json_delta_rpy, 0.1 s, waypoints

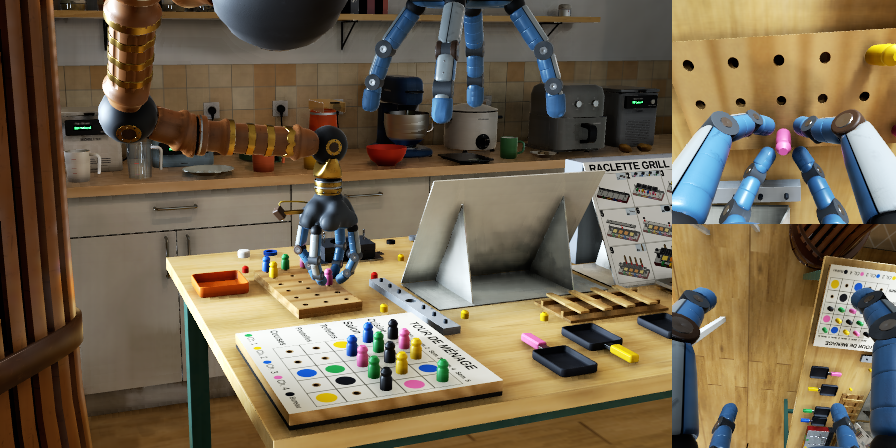R 580 92 477, 0 0 -100, 0 100 0, 195, tips 0 -110 179, 109 0 179, 0 109 179, -109 0 179. L 194 726 47, 0 0 -100, -99 11 0, 38, tips 0 29 179, 28 0 179, 0 -29 179, -28 0 179. Camera 748 -871 551, -31 92 -23, 95 32 0

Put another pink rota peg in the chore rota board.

{"right": {"position": {"x": 0.2, "y": 0.0, "z": -0.1}}, "left": {"position": {"x": 0.5, "y": 0.0, "z": -0.2}, "rotation": {"roll": -0.1, "pitch": 0.2, "yaw": 0.0}, "grip": 0.08, "thumb": {"thumb_x": 0.0, "thumb_y": -12.8, "thumb_z": 0.0}, "index": {"index_x": -12.5, "index_y": 0.0, "index_z": 0.1}, "middle": {"middle_x": 0.0, "middle_y": 12.2, "middle_z": 0.1}, "ring": {"ring_x": 13.4, "ring_y": 0.0, "ring_z": 0.1}}}
